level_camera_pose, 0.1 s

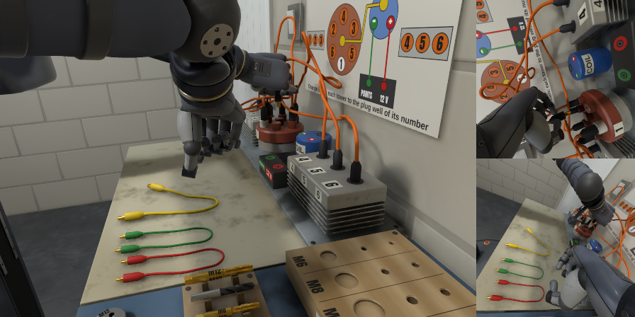R -69 177 408, -18 98 2, 13 0 99, 12, tips 18 28 107, 17 66 108, 7 43 74, -10 40 66, -22 39 60. L 87 140 743, 30 49 82, -94 0 34, 4, tips 18 -32 108, 18 -57 109, 6 -45 62, -10 -43 56, -22 -42 51. Base. Camera 321, -2 37 93, 100 6 0
R483544352482598502513500599012t500500500i500500500m500500500r500500500l500500500 L522535436530549582406500534004t500500500i500500500m500500500r500500500l500500500 B500500500

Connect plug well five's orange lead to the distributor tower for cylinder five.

L521538436530545584406500534000t503475483i506524482m500500501r500501500
